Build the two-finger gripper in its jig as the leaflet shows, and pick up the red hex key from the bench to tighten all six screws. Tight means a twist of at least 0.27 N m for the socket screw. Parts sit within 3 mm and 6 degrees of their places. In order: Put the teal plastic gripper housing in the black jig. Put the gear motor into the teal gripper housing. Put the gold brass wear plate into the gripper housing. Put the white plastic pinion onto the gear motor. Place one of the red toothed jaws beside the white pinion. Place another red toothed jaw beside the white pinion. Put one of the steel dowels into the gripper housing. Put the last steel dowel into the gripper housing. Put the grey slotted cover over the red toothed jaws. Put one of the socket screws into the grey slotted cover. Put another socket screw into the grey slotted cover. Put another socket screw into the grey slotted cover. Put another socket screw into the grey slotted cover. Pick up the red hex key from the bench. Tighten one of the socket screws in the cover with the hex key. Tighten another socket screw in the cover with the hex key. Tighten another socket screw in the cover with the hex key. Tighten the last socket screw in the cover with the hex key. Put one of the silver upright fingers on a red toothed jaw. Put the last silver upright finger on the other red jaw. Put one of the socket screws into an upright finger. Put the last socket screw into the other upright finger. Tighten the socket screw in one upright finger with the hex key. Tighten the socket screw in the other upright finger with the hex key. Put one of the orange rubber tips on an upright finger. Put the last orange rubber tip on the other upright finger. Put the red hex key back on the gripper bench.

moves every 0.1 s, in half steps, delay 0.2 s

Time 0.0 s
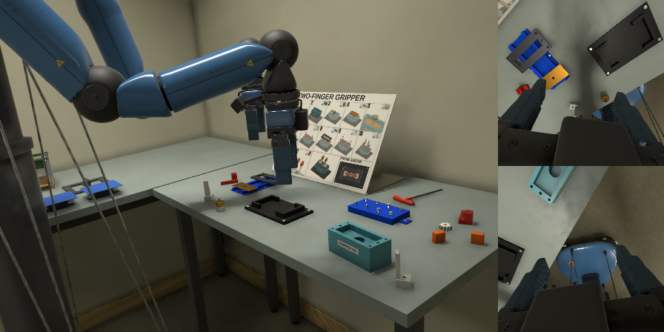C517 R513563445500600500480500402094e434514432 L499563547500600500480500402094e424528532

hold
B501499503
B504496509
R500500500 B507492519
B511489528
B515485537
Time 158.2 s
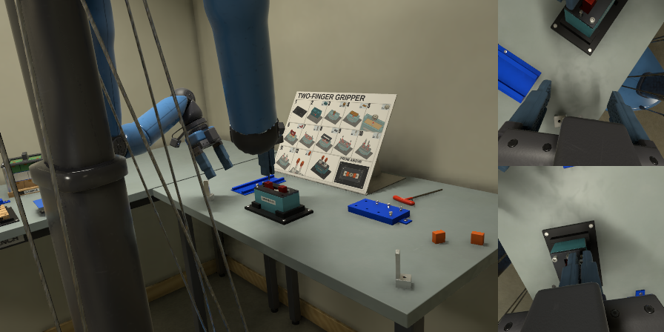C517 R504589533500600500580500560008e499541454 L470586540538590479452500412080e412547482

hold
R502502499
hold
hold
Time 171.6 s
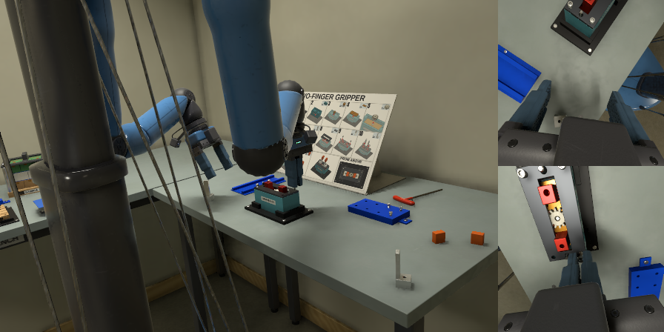C517 R520591510500600499580500560007e500546434 L470586540538590479452500412080e412547482

R500504500
R500506500
R500506500
R500504500
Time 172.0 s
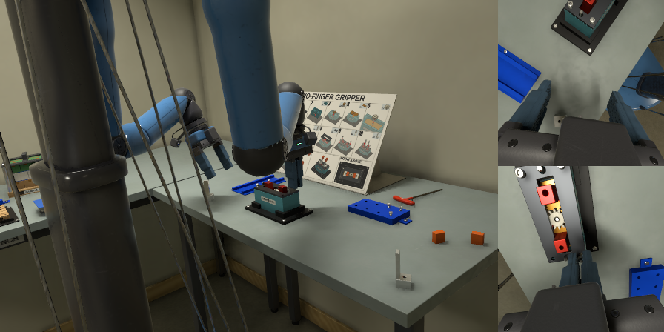C517 R520592510500600499580500560007e500546434 L470586540538590479452500412080e412547482

R500504500
R499506498
hold
R500502500
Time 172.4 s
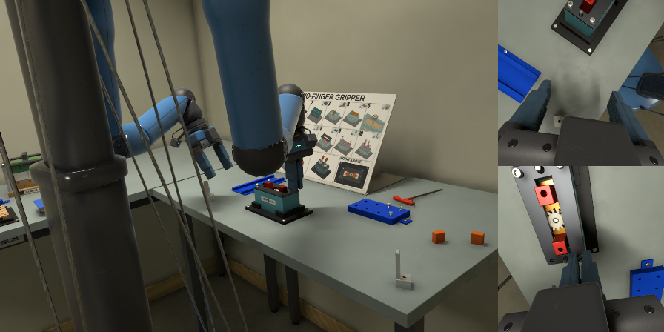C517 R521593510500600499580500560007e500546434 L470586540538590479452500412080e412547482

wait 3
R500500500
hold
hold
R500500500502500499515
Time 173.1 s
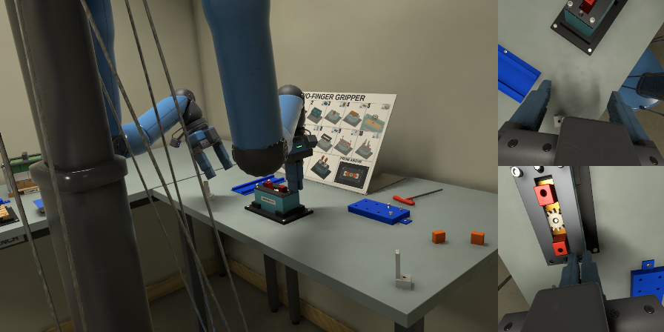C517 R520594510500600499580501560007e500546434 L470586540538590479452500412080e412547482

R500500500502500499505
hold
hold
hold
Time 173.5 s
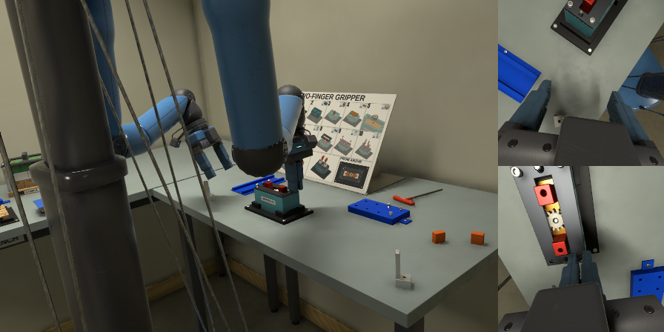C517 R520594510500600500580500560010e500546433 L470586540538590479452500412080e412547482

hold
hold
hold
hold
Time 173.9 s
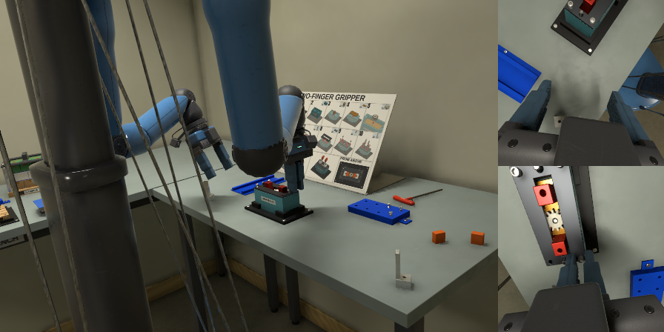C517 R520594510500600500580500560012e500546433 L470586540538590479452500412080e412547482

hold
hold
R500496500
R500492500
R500488500
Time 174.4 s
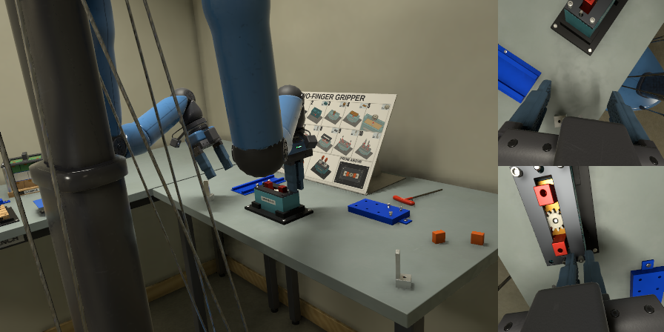C517 R520594510500600500580500560012e500546433 L470586540538590479452500412080e412547482

R499486498
R499484498
R502480499500500500504
R515476493
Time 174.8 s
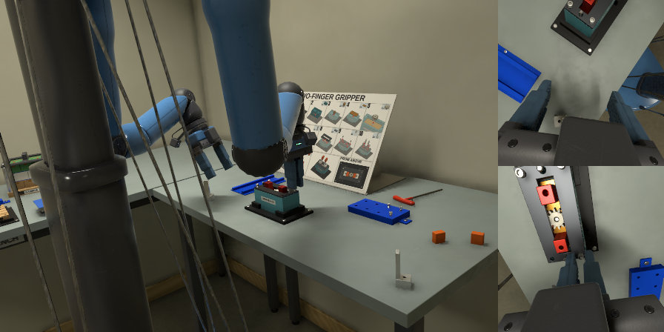C517 R520591510500600500580500560012e500546434 L470586540538590479452500412080e412547482

R531476487
R551486483
R567498481
R576506481
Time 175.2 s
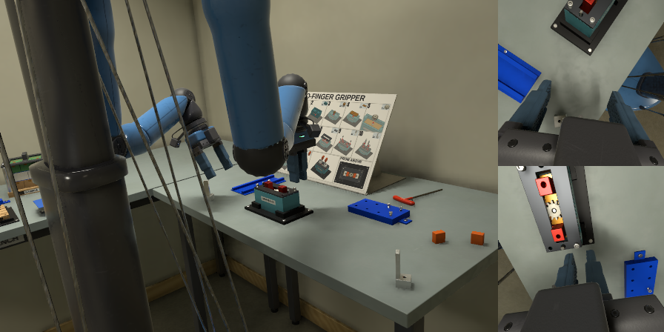C517 R524586508500600500580500560016e501546434 L470586540538590479452500412080e412547482

R578512484
R581514485
R581514482499500498504
R581514482
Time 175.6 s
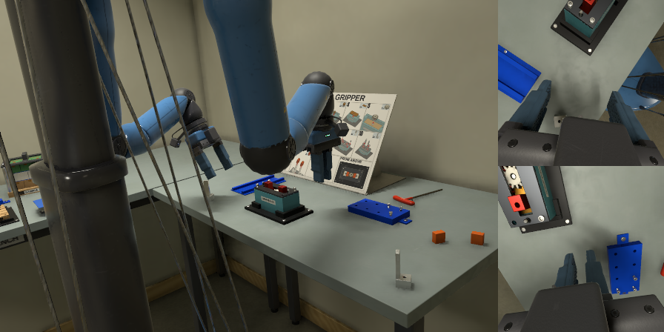C517 R540588504500600500580500560016e504546435 L470586540538590479452500412080e412547482

R580514483
R580516483
R578516484500500500506
R568518488
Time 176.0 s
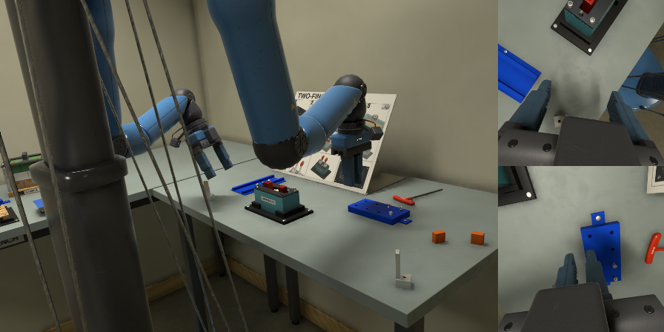C517 R560591500500600500580500560020e512544438 L470586540538590479452500412080e412547482

R554520489502500499497
R536526491
R520530493
R513530497499500498507
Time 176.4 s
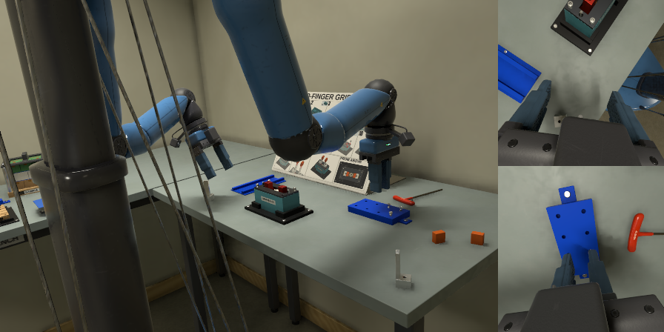C517 R574596497500600500580500560022e518542441 L470586540538590479452500412080e412547482

R510526497
R506520498
R502516499
R500512500
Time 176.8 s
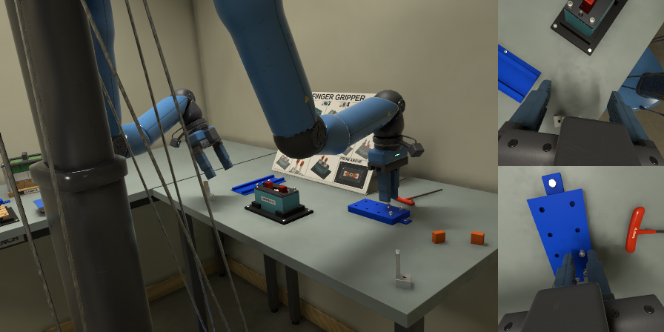C517 R577602496500600500580500560019e519542441 L470586540538590479452500412080e412547482

R500510500
hold
R500502500
hold
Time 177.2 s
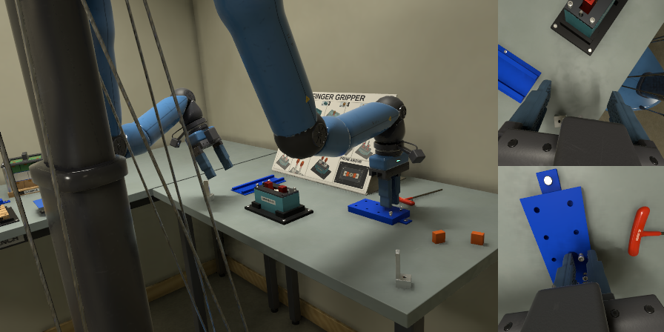C517 R577605496500600500580500560019e520542441 L470586540538590479452500412080e412547482

hold
hold
hold
hold
R500500500500500500481
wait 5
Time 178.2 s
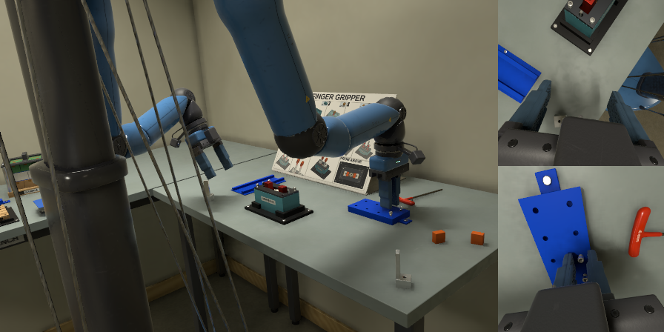C517 R577605496500600500580500560019e520542441 L470586540538590479452500412080e412547482

hold
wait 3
R500496500
R500492500
R499490498
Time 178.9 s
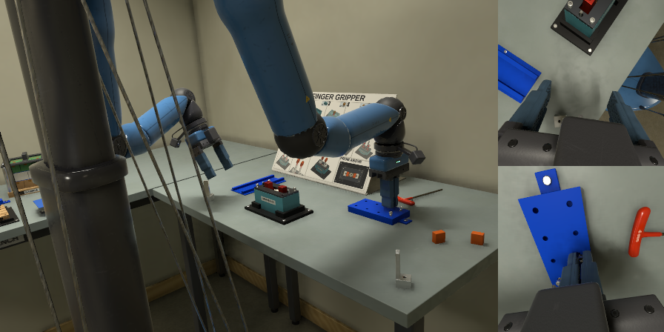C517 R577605496500600500580500560007e520542441 L470586540538590479452500412080e412547482

R497486500
R497476500
R493466501
R486450502
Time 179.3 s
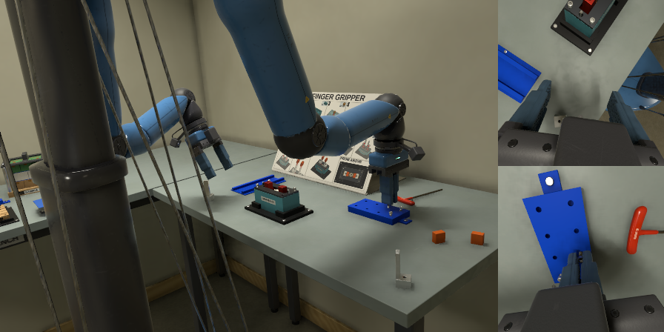C517 R577602496500600500580500560007e519542441 L470586540538590479452500412080e412547482

R476438502
R461444504
R444460505
R428480508
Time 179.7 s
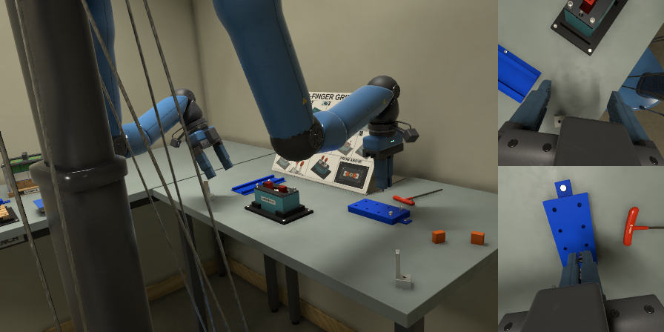C517 R571590497501600500580499560007e516543440 L470586540538590479452500412080e412547482

R418494511
R415498511
R417496509
R415496508
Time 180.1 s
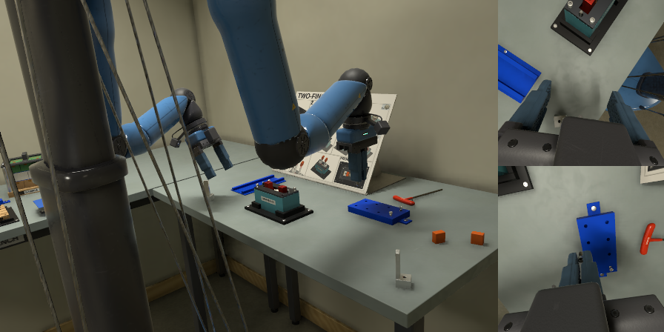C517 R554587499501600500580500560007e508545436 L470586540538590479452500412080e412547482

R414498509
R417498509
R417496509
R418496511
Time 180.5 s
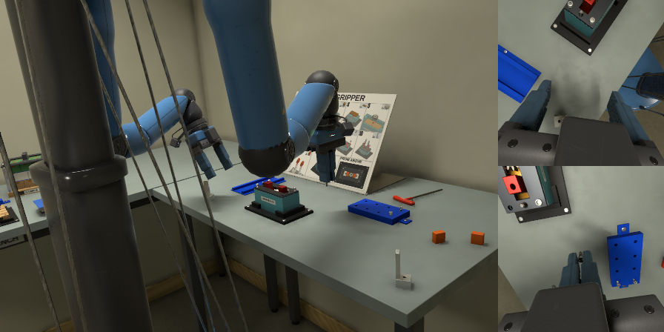C517 R535586501501600500580500560007e502547431 L470586540538590479452500412080e412547482

R421498508
R431502508
R444506505
R463510502
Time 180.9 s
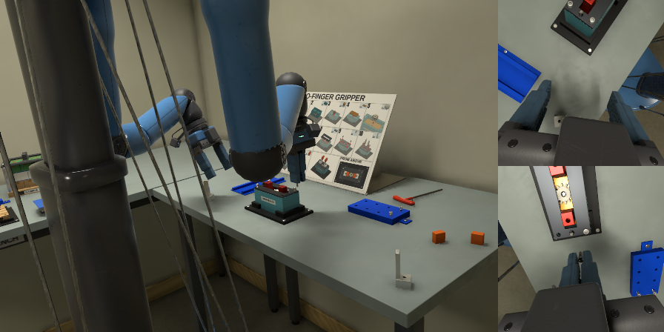C517 R520586503501600500580499560007e499547428 L470586540538590479452500412080e412547482

R478514502
R491512502
R496510501
R497508500
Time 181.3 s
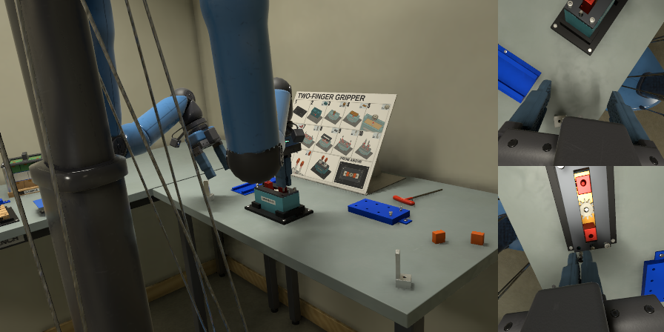C517 R513589504500600500580500560007e498547427 L470586540538590479452500412080e412547482

R500506500
R500502500
hold
R500500500
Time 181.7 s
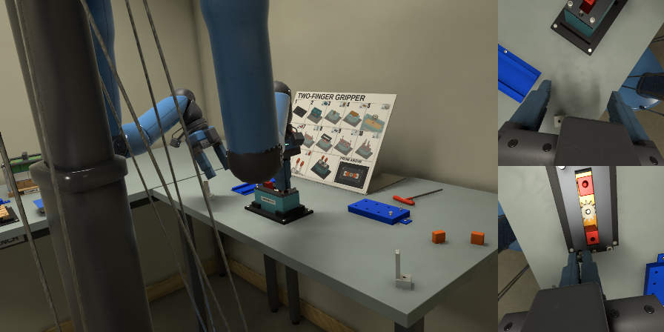C517 R512590504500600500580500560007e498547427 L470586540538590479452500412080e412547482

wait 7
R498500501
hold
hold
R500502500
R500504500
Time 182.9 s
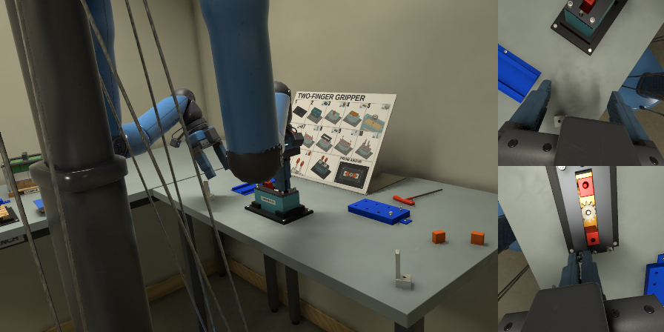C517 R512590504500600500580500560007e498547427 L470586540538590479452500412080e412547482

R500504500
R499504498
R499504498
R500504500
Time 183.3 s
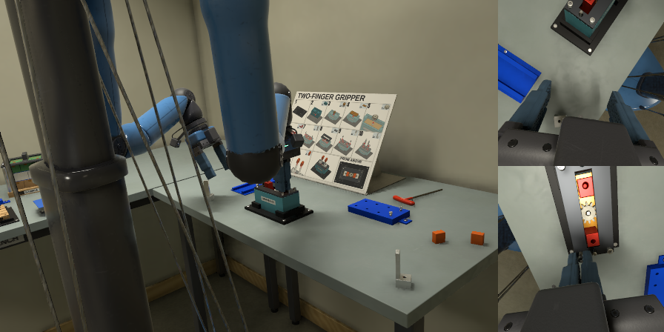C517 R512591504500600500580500560007e498547427 L470586540538590479452500412080e412547482

R500504500
R500504500
R500504500
R500504500
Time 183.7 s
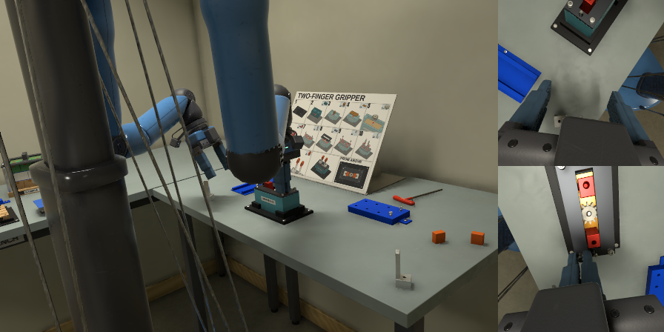C517 R512592504500600500580500560007e498547426 L470586540538590479452500412080e412547482

R500504500
R500504500
R500506500
hold
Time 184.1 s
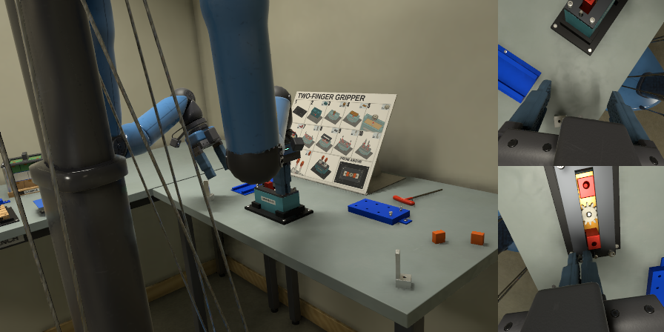C517 R512593504500600500580500560007e498547426 L470586540538590479452500412080e412547482

R498502501
hold
hold
R500500500
hold
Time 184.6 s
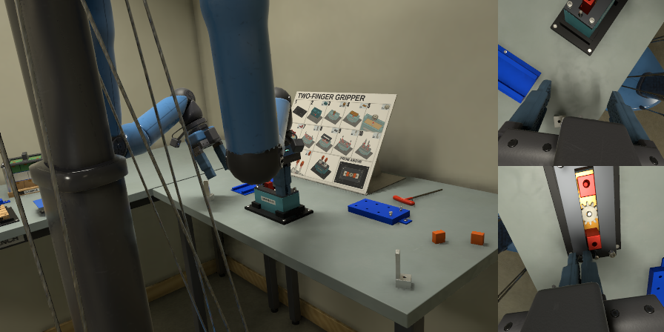C517 R512594504501600500580500560007e498547426 L470586540538590479452500412080e412547482

hold
hold
R498500501500500500515
R498500501500500500505
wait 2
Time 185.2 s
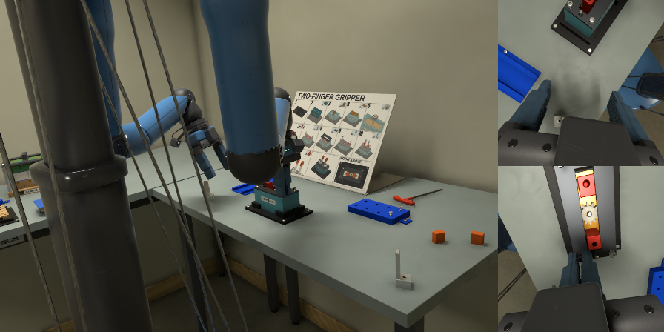C517 R512594504501600500580500560007e498547426 L470586540538590479452500412080e412547482

hold
hold
hold
hold
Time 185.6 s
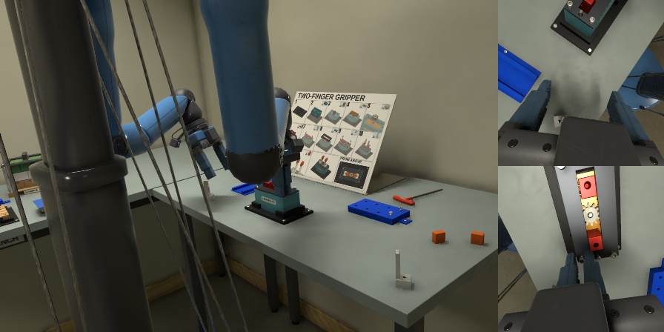C517 R512594504500600500580500560012e498547426 L470586540538590479452500412080e412547482

R500496500
R500492500
R499488498
R499484498
R502482499
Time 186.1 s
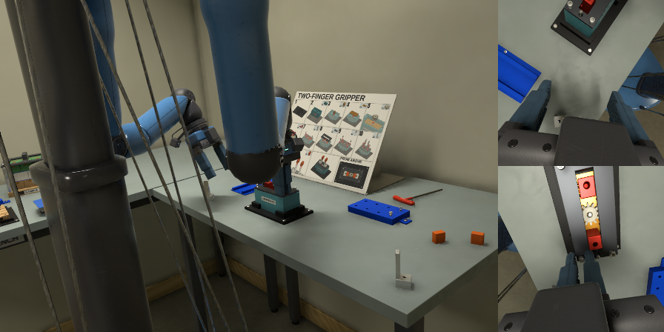C517 R512593504500600500580500560012e498547426 L470586540538590479452500412080e412547482

R506480501500500500503
R519476505
R535472507500502500504
R552478509500512500500
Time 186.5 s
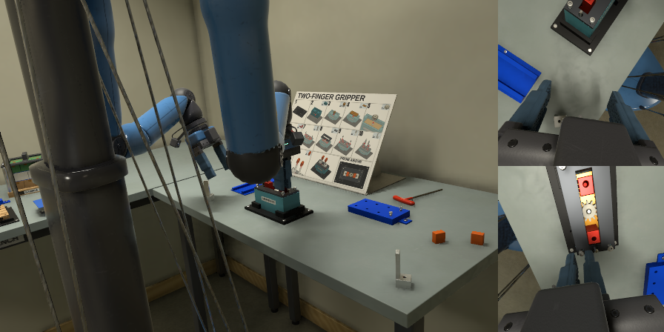C517 R512589504500600500580500560012e498547427 L470586540538590479452500412080e412547482

R560488510500524500500
R561494511500532500500
R560498510500534500500
R560500510500534500500
